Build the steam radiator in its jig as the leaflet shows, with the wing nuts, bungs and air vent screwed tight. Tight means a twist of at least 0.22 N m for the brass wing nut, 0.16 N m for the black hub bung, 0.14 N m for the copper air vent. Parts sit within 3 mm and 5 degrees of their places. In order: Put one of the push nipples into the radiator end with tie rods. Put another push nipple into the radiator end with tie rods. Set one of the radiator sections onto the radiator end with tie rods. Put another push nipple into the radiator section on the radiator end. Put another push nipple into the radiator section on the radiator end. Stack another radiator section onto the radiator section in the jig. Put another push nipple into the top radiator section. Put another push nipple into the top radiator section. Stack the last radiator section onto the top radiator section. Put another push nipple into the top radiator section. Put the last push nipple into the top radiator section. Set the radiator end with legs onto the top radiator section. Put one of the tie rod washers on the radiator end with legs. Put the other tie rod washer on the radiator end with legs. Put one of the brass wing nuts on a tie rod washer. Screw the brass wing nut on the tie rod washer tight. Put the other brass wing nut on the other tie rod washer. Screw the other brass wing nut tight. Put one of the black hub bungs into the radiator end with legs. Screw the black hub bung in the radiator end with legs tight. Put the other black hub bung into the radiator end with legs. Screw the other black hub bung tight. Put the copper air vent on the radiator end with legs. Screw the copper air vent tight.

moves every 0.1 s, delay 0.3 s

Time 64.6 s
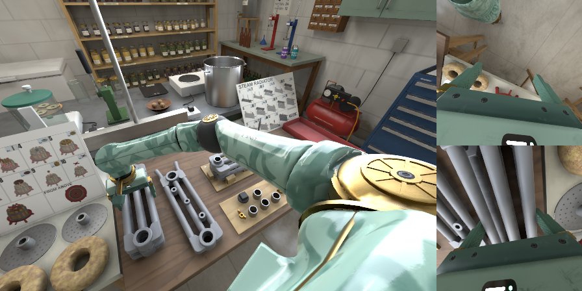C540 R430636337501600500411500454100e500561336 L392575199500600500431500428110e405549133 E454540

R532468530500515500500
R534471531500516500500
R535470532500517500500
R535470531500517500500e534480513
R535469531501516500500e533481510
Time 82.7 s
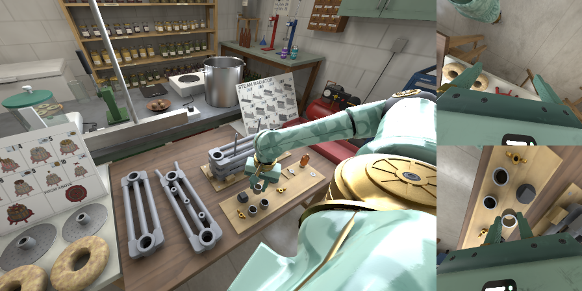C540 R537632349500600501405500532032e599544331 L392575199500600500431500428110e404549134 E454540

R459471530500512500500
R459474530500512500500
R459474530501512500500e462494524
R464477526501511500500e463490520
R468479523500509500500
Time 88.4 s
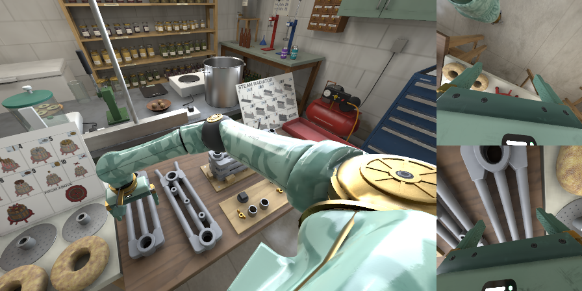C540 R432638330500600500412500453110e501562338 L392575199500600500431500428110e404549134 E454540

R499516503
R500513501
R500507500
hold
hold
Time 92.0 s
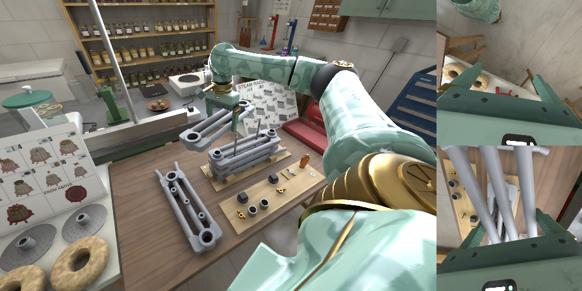C540 R506587388501600500424501566100e566536350 L392576199500600500431500428110e404549133 E454540

R533488510501512500500e516501493
R526500508501509500500e513504494
R517512505500506500500e509506495
R509518502500504500500e506506497
R504516500e504504498
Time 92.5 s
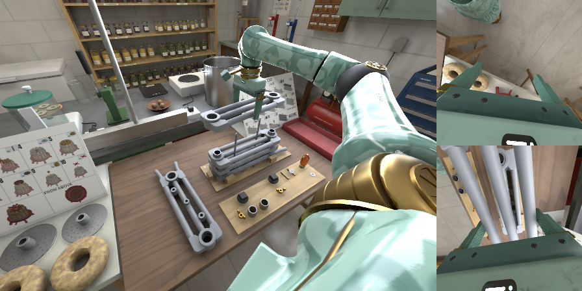C540 R527580395500600500445500583100e578535345 L392575199500600500431500428110e404549133 E454540

R501508498e502502499
R500500498e501500499
R499495498500501500500
R499493499
hold
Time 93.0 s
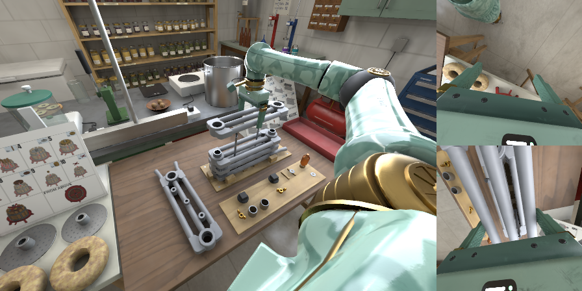C540 R531590396500600500449500586100e581538343 L392575199500600500431500428110e404549133 E454540

R500495498
R501500496502500501500
R502508494503500502500
R502518495
R501524497
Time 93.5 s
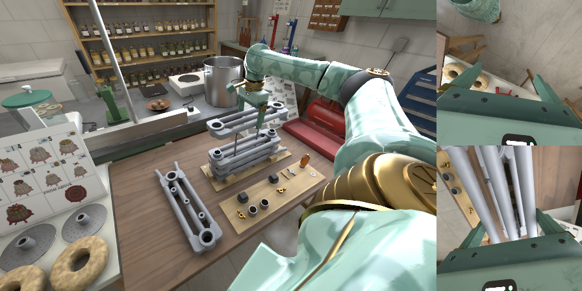C540 R531590396500600500450500586100e581538343 L392575199500600500431500428110e404549133 E454540

R500524498
R500520498
R500514498
R501508498
R500501498
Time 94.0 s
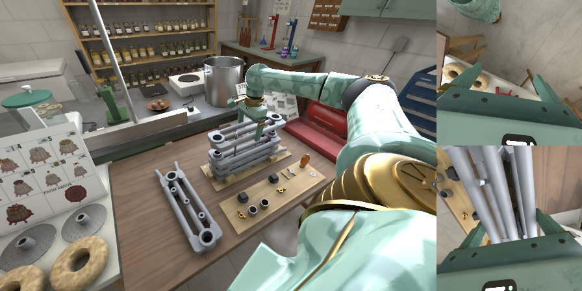C540 R531604395499600502449498586100e584541342 L392575199500600500431500428110e404549133 E454540

hold
hold
hold
hold
hold
R500493498
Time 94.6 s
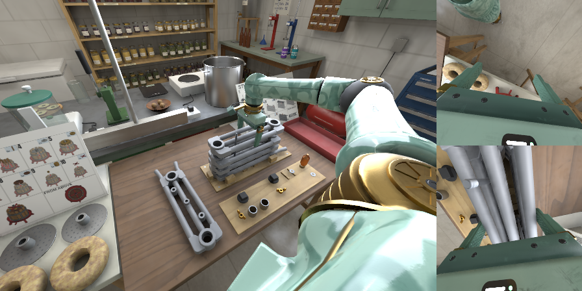C540 R531610395499600502449498586100e583542343 L392575199500600500431500428110e404549133 E454540

R500492498
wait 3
R500499499
R501504500500501500500
R501506499
R500505499
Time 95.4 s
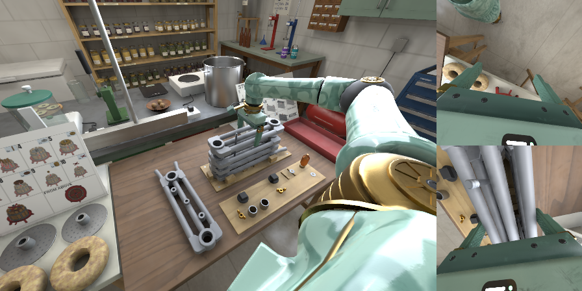C540 R531609394499600502449497586100e583542343 L392575199500600500431500428110e404549133 E454540

R500505498
R500503499
R500499498
hold
hold
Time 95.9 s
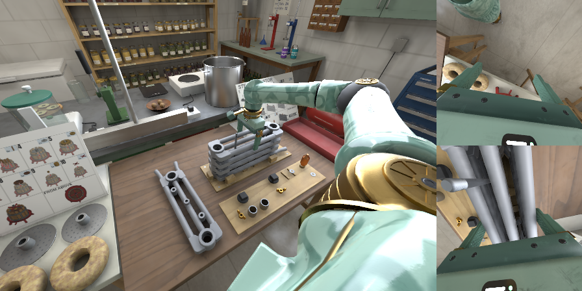C540 R532615395499600502450498587100e582543343 L392575199500600500431500428110e404549133 E454540

R500494499500500500500
hold
R500494500
hold
R500499499501500500514
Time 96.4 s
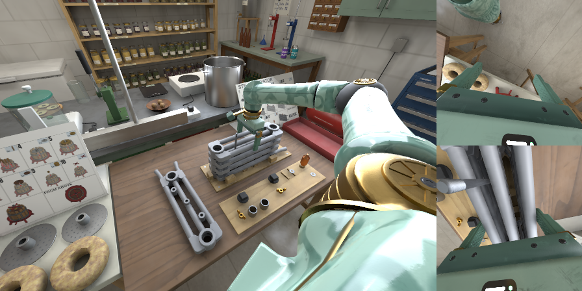C540 R532616395499600501450499587100e581543343 L392575199500600500431500428110e404549133 E454540

hold
R500499499500500500500
hold
hold
R501495499
R501486498501500500500
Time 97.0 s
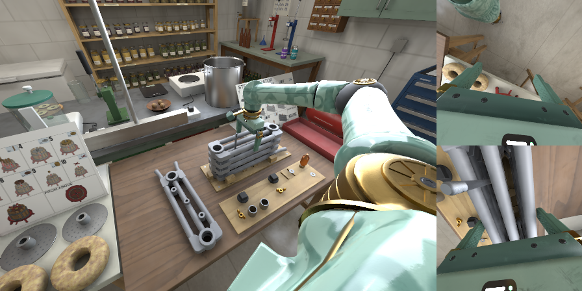C540 R531615395499600502450498587110e581543344 L392575199500600500431500428110e404549134 E454540

R501473497
R502462494500500500460
R504466485499498500460
R506478474499497500460
R508495462499496499476
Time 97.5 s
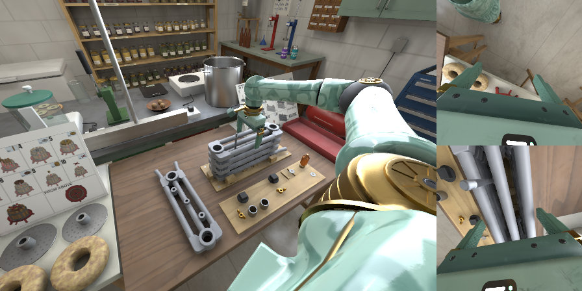C540 R532609395499600503450497586110e583542343 L392575199500600500431500428110e404549133 E454540

R510512452499495499500
R511523447499495499500
R512528444498495500500
R512529443498494500500e524505476
R512529443498494499500e522505477
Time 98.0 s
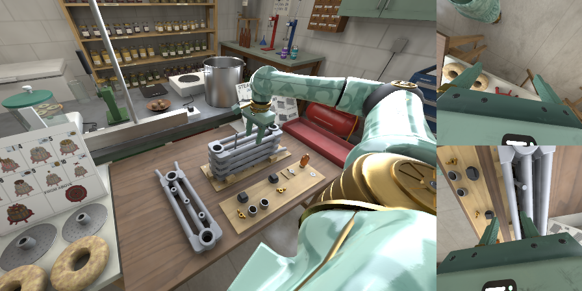C540 R535602379499600503445497583046e594542335 L392575199500600500431500428110e404549133 E454540

R511530446498495500500e517504479
R510533451499495500500e512502484
R507535463499496500500e506501493
R504535476499498500500e499502503
R502530488499499500500
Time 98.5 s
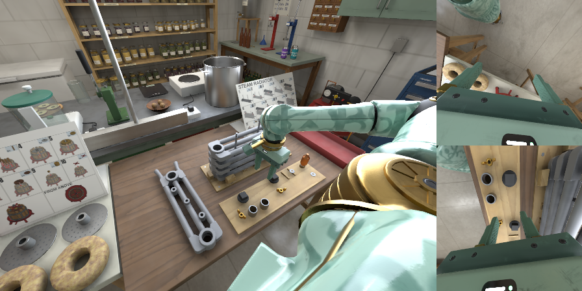C540 R541617350500600501437499577046e606544323 L392575199500600500431500428110e404549133 E454540

R502522495
R501512498
hold
R500500500
hold
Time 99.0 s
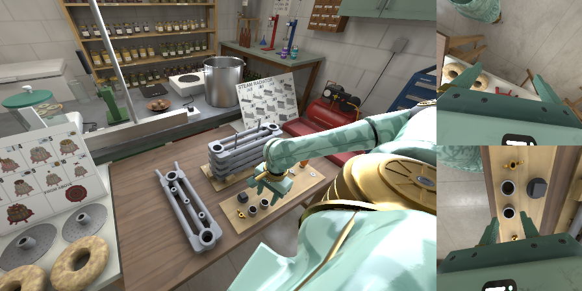C540 R543634338500600500433500575046e605545323 L392575199500600500431500428110e404549133 E454540

hold
hold
hold
R500501501
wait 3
R501506499
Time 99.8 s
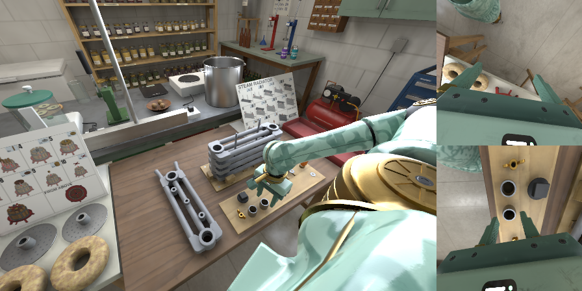C540 R543636338500600500433500575046e605545324 L392575199500600500431500428110e404549134 E454540

R501513499
R501515500e493498511
R500512500e492498509
R500507500
R500502500500500500460
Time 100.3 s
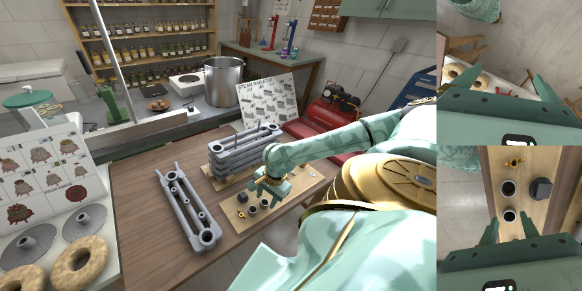C540 R543639338500600500433500575046e603545326 L392575199500600500431500428110e404549134 E454540

R500499499500500500460
R500499499500500500468
hold
R501498501
R501492504
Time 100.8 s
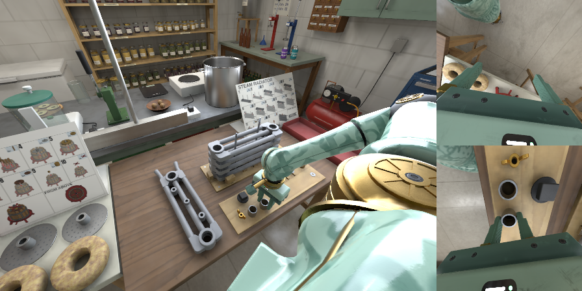C540 R543642338500600500433500575031e601545328 L392575199500600500431500428110e404549134 E454540

R502483509
R505475520
R508469530
R510464538
R511460543
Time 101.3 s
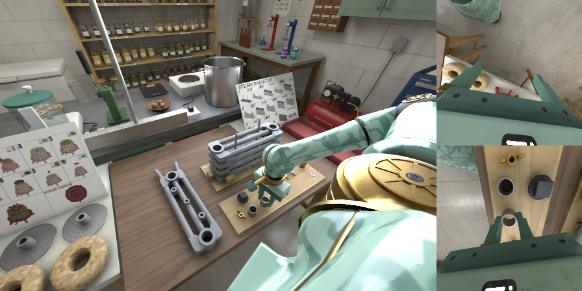C540 R544638340500600500433500575031e603544326 L392575199500600500431500428110e404549133 E454540

R512458545500499500500
R512459546
R512462547e494503509
R512464550
R513470553
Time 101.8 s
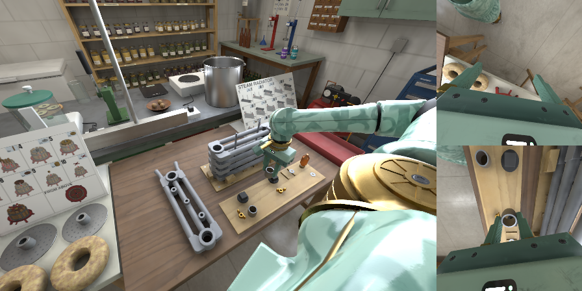C540 R549619360500600500433500574031e607542322 L392575199500600500431500428110e404549133 E454540

R514476555
R514483556
R514488555
R512491548502500499500
R510493540
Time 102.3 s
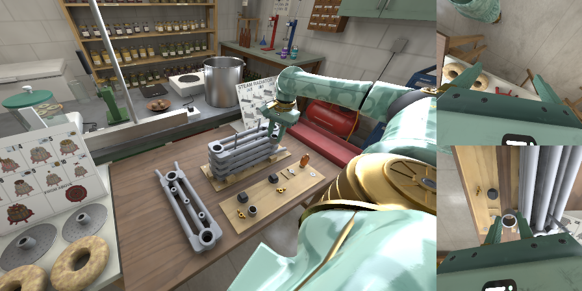C540 R556601387500600499433501574031e600542330 L392575199500600500431500428110e404549133 E454540

R508495529
R505497519
R503499510
R502500503
hold
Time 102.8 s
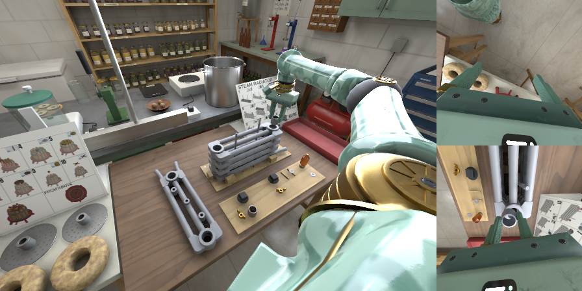C540 R562596411500600499433500574031e585541342 L392575199500600500431500428110e404549133 E454540

hold
R500507501
R500515501
R500519501
R500519500
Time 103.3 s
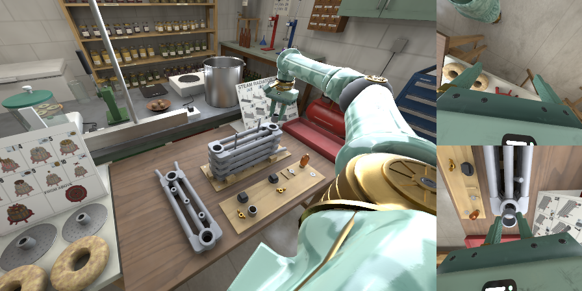C540 R563596413500600500433500574031e582541343 L392575199500600500431500428110e404549133 E454540

R501516499
R501512500
R501507500
R500502500500500501515
hold
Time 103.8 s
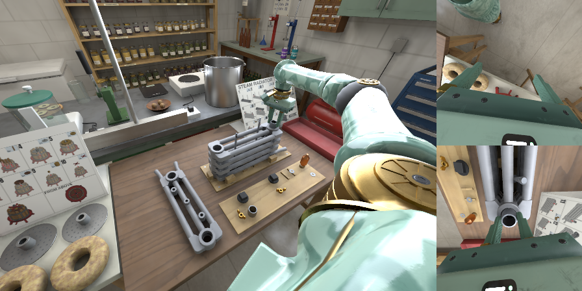C540 R563606414501600500433500574031e581543344 L392575199500600500431500428110e404549133 E454540

hold
hold
R501499499
R501491499
R500482498
R499478492
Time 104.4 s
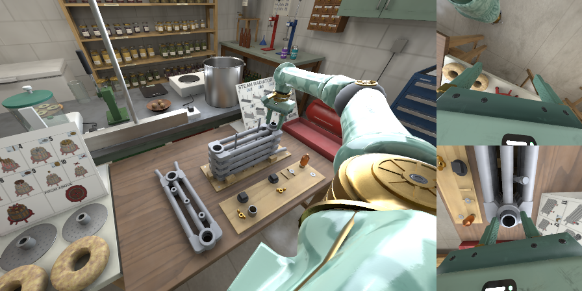C540 R563607414500600500433500574046e581544344 L392575199500600500431500428110e404549134 E454540

R499481483500498499500
R498493471500496500500
R497506460500495500500
R496515451499494500500
R495519445499493500500e532502470
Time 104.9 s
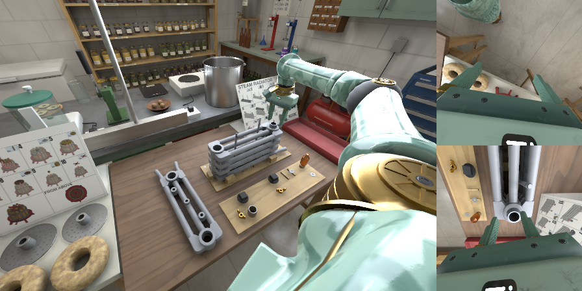C540 R563599409500600500432500573046e586542341 L392575199500600500431500428110e404549133 E454540

R493520443499493500500e529503471
R490520443499493501500e523501473
R485520444499493501500e517501479
R482521445498493500500
R477520447499493501500
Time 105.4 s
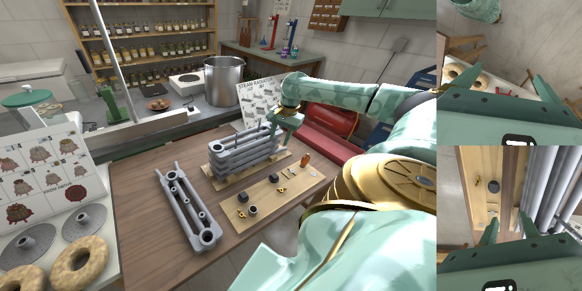C540 R560607382501600501423500564046e603542326 L392575199500600500431500428110e404549133 E454540

R474521448499493501500
R471520451499493500500e496502506
R468520453499493500500e491503514
R468519455499493500500e486503520
R471518460499494500500
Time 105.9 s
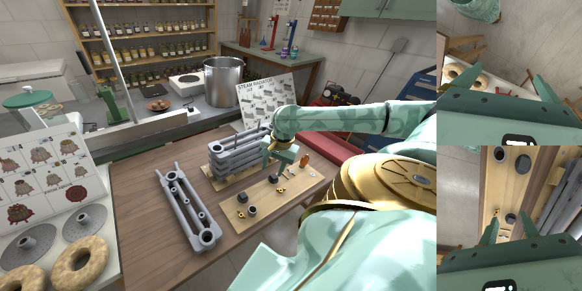C540 R548619354500600501416500554046e608542319 L392576199500600500431500428110e404549134 E454540

R477521468499495501500
R484524478499497501500
R492521489
R497516496500499500500
R500509499
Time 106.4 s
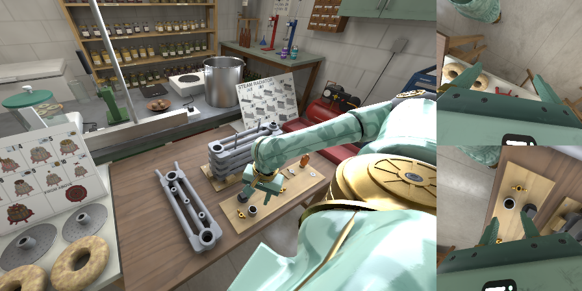C540 R533630333500600500410500544046e600544330 L392575199500600500431500428110e404549134 E454540

hold
hold
R499506500
R499513500
R499515500
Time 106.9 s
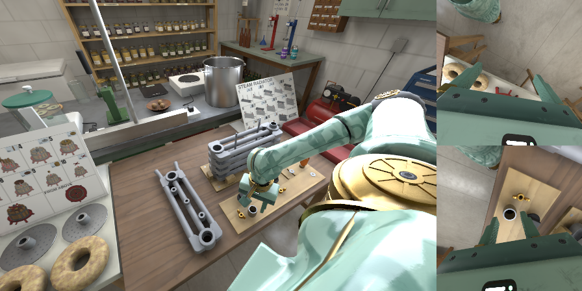C540 R532636331501600500410500543046e595546335 L392575199500600500431500428110e404549134 E454540

R500513499
hold
R501502500500500501460
R500500500500500501460
R500500500500500500460
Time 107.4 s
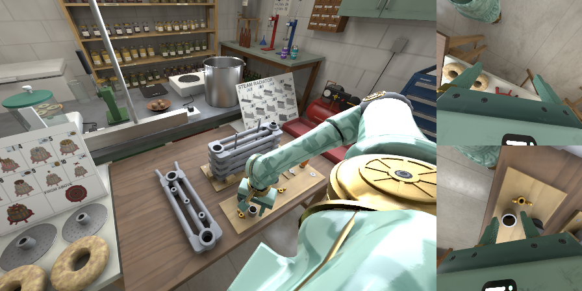C540 R531642331501600500410500543046e591547337 L392575199500600500431500428110e404549133 E454540

hold
R499498500
R499490502
R497480504
R494468509
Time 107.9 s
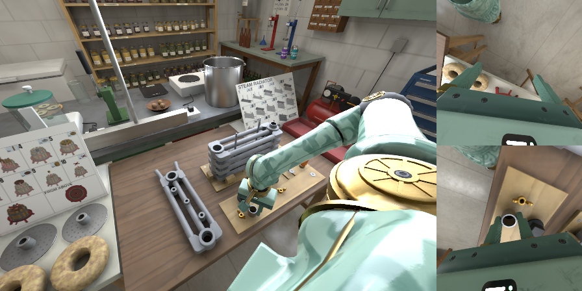C540 R531642331500600500410500543032e592547337 L392575199500600500431500428110e404549133 E454540

R490457515
R487450519
R486447521
R483449526
R479454532
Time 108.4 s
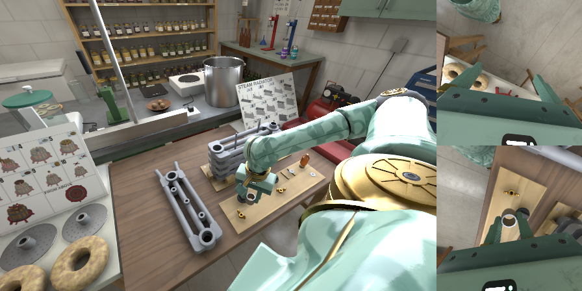C540 R528626336500600500410500543032e595545334 L392575199500600500431500428110e404549134 E454540

R474463538
R470471543e468494523
R468481546e464490523
R469487546e463491520
R474491539
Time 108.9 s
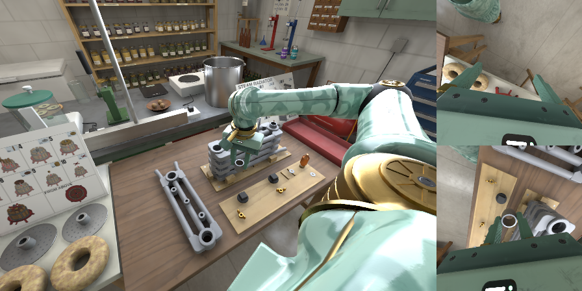C540 R516602353500600499410500543032e589542339 L392575199500600500431500428110e404549134 E454540

R479494532
R484496523
R489497516
R495498508
hold
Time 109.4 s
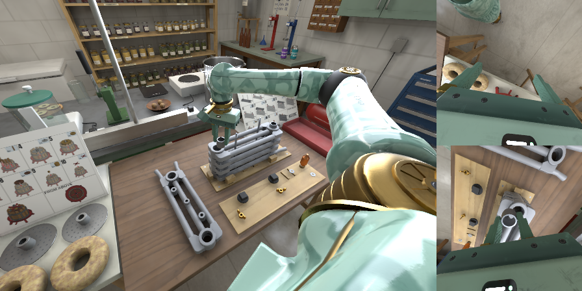C540 R502597374500600499410501543032e571539349 L392575199500600500431500428110e404549133 E454540

hold
hold
R500507501
R500515501
R500519501
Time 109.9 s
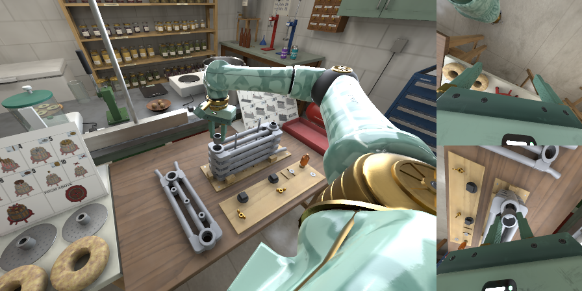C540 R500596377500600500410500543032e567538350 L392575199500600500431500428110e404549133 E454540

R499518501
R500516500
R500513499
R500507500
R500502500500500501514
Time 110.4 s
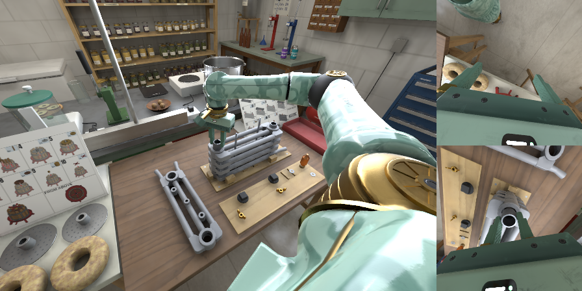C540 R500605377500600500410500543032e567541350 L392575199500600500431500428110e404549133 E454540

hold
R501501500500500500500
hold
R500499500
R500492499500499500500
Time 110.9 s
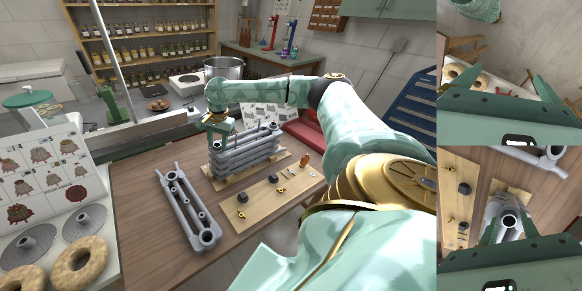C540 R500607377500600500410500543046e567542350 L392575199500600500431500428110e404549134 E454540

R500486497500498500540
R500490489500495500540
R500500481500491500540
R500512470500485500524
R499521461500479500500
R495528454500474500500
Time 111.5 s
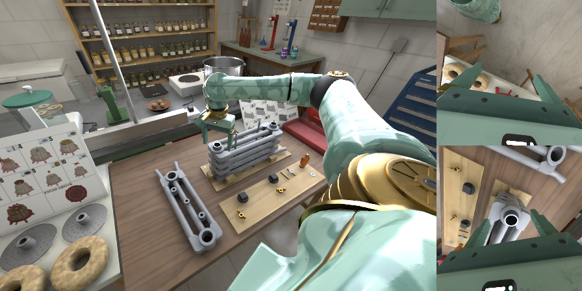C540 R500604374500600500408500538100e567541350 L392575199500600500431500428110e404549134 E454540

R490530452500472500500
R482531454500472500500
R474531458499472500500
R468530465499473500500e460516507
R465528470500475500500e457514506
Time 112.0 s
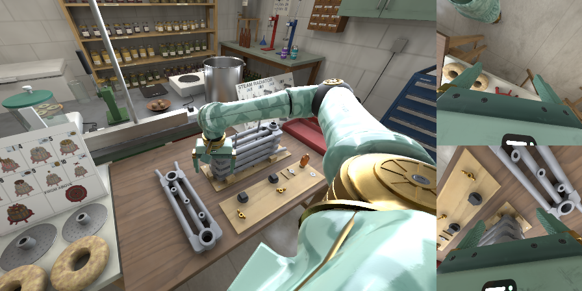C540 R496617352500600501400500495110e568545350 L392575199500600500431500428110e404549134 E454540

R468523475500478501500
R475519482500483501500
R484516489500490501500
R492513494500495500500
R497507498500498500500
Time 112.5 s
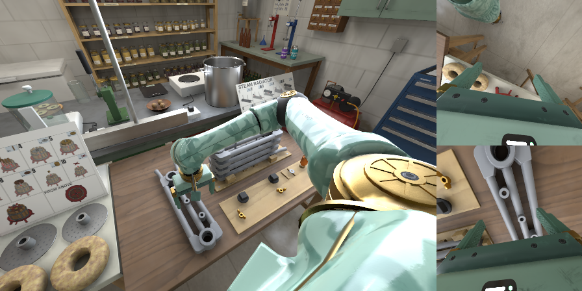C540 R480632335500600500413500451110e548554353 L392575199500600500431500428110e405549133 E454540

R499502500
hold
hold
R496502506
R491505513
R488508518
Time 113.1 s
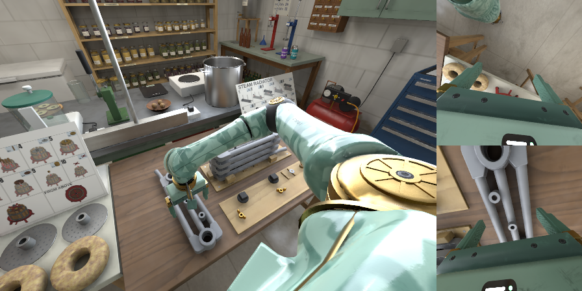C540 R476637333500600500417500444110e542557352 L392575199500600500431500428110e404549134 E454540

R487511518
R490514513
R495516508
R498515503
R500512501
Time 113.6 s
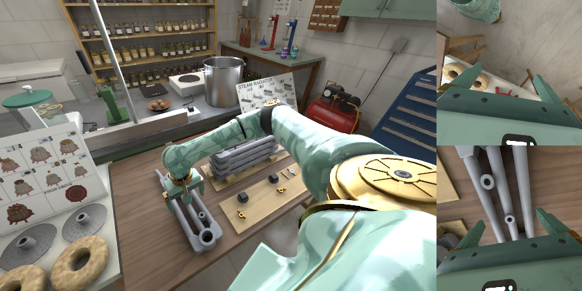C540 R471640339500600500417500444110e538560351 L392575199500600500431500428110e404549133 E454540

R501507500
hold
R500500500
hold
R500500500500500500475
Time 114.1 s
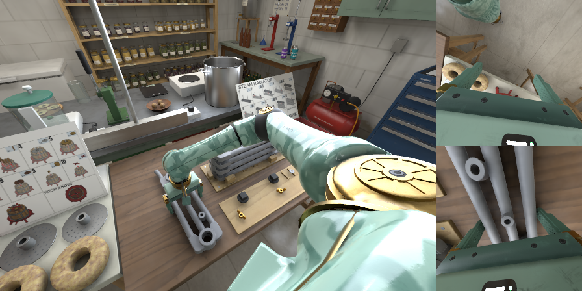C540 R470647341500600500417500444110e536563350 L392575199500600500431500428110e404549133 E454540

hold
hold
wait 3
R500491500
R500482499
R499467500
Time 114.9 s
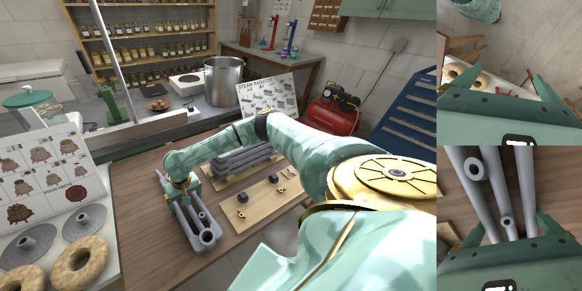C540 R470648341500600500417500444100e536564350 L392575199500600500431500428110e404549133 E454540

R499454499
R498441500
R498438500
R498440500
R499442499
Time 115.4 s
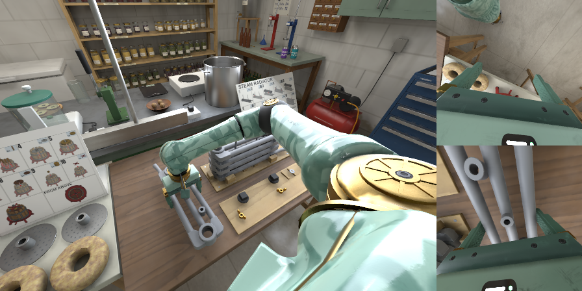C540 R471635341501600500417501445101e538558351 L392575199500600500431500428110e404549133 E454540

R498442500
R499441500
R502444502501502501500
R505447505501505501500
R510456509501508501500
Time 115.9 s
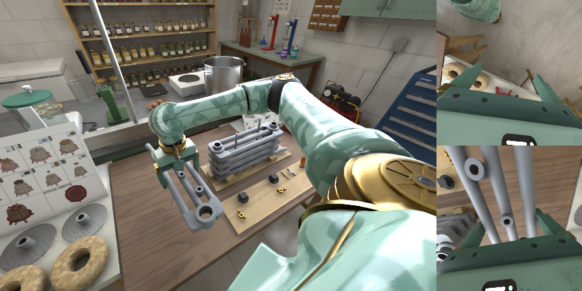C540 R471607341501600499417500445100e541544353 L392575199500600500431500428110e404549133 E454540

R514466513501511501500
R519477517500515501500
R521485519500517501500
R522490520501517501500
R523490520501516500500
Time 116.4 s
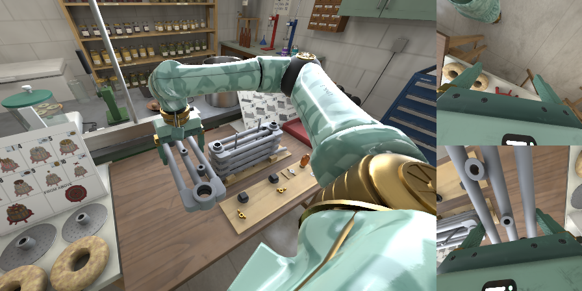C540 R476588346501600500409500458100e547532353 L392575199500600500431500428110e404549133 E454540

R523490519501516500500
R522491519501517500500
R522491520501517500500
R522491520500517501500
R522491519500517501500
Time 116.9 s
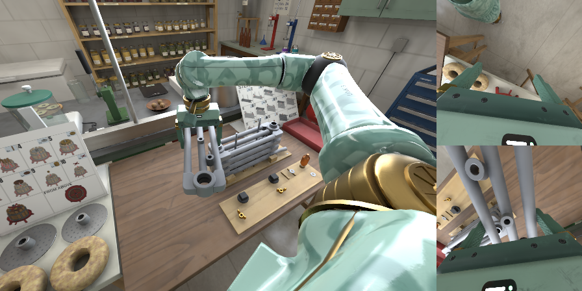C540 R488587357500600500400500490100e559532351 L392575199500600500431500428110e404549133 E454540

R523491518500517500500
R522491518501516500500
R522492519501516500500
R522492519500516500500
R523491519500517500500
